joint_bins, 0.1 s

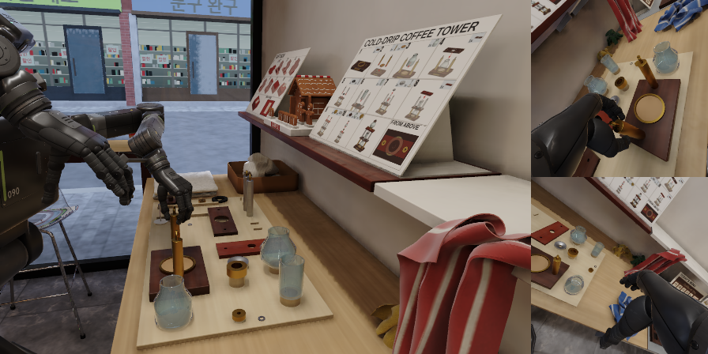R joints 112 71 -65 133 -88 93 -127, 360 -241 1096, 0 0 -100, 99 17 0, 96, tips 15 -12 123, 21 106 124, 4 106 125, -13 107 122, -28 104 102. L joints 103 58 -103 138 56 -62 63, 388 141 902, 0 0 -100, -90 44 0, 30, tips 15 -24 124, 23 -69 125, 7 -69 125, -10 -40 65, -21 -39 58. Torso joints 237. Base. Camera 642 -770 1281, 0 96 -27, 100 1 2

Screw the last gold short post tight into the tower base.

128 128 128 128 128 128 128 255 128 128 128 128 128 128 128 128 128 128 128 128 128 128 128 127 111 129 128 127 93 176 79 128 128 128 128 128 128 128 128 128 128 128 128 128 128 128 128 128 128 128
